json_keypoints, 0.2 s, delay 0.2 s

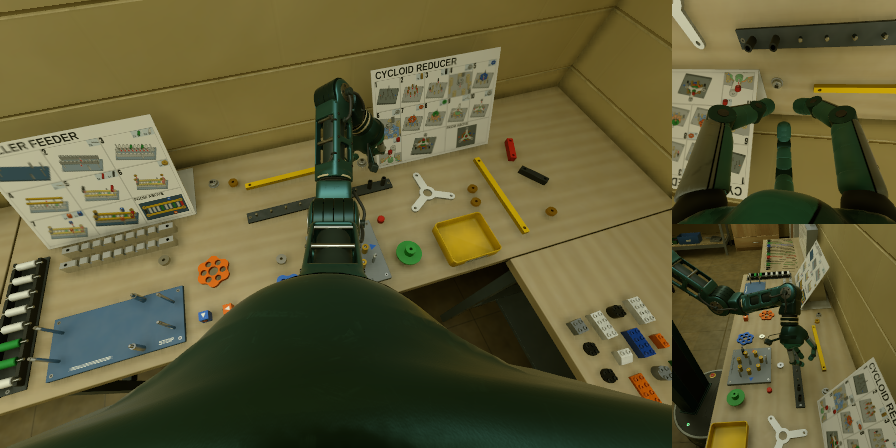R 661 -123 169, 36 -6 -93, 35 93 7, 26, tips 0 -22 152, 18 11 152, -19 11 152. Base. Camera 95 -5 792, 48 -4 -88, -8 -100 0
{"arm": {"points": [617.2, -115.0, 280.3, 652.4, -144.2, 167.0, 668.7, -100.9, 170.4], "thumb": [0.0, -21.6, 152.0], "index": [18.5, 10.7, 152.3], "middle": [-18.6, 10.8, 152.3]}, "base": [0.0, 0.0, 0.000]}

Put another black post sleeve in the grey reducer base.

{"arm": {"points": [629.0, -140.5, 274.1, 647.7, -164.4, 155.7, 632.7, -121.0, 153.5], "index": [18.6, 10.6, 152.3], "middle": [-18.6, 10.6, 151.7]}}
